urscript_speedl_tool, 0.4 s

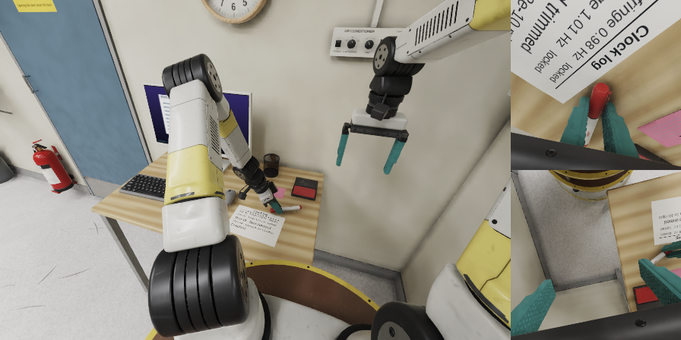R 291 326 490, 0 100 0, -95 0 32, 110. L 96 657 651, 49 87 9, -17 0 99, 19. Camera 674, 0 58 82, 100 0 0

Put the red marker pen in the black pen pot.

speedl(in_tool([0.000, 0.001, 0.000, 0.00, 0.00, 0.00]), a=5) # right
rq_move(0) # right
speedl(in_tool([-0.084, 0.063, -0.133, -0.03, 0.17, 0.30]), a=5) # left
rq_move(221) # left
